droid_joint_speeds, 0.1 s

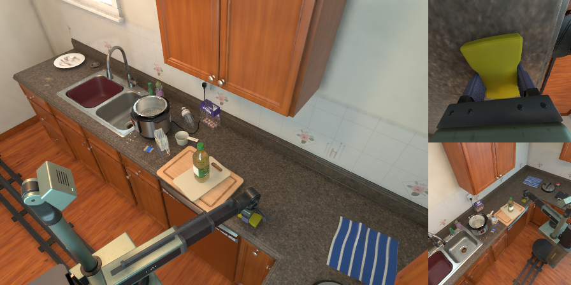R joints 7 126 122 0 -90 69, 693 -80 929, 0 0 -100, -97 -23 0, 58. Torso joints 642. Base. Camera 46 -548 2273, 46 53 -71, 76 -65 0

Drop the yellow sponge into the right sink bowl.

[-0.01, 0.065, 0.065, 0.00, 0.00, 0.01, 0.40, 0.000, 0.000, 0.000, 0.00]
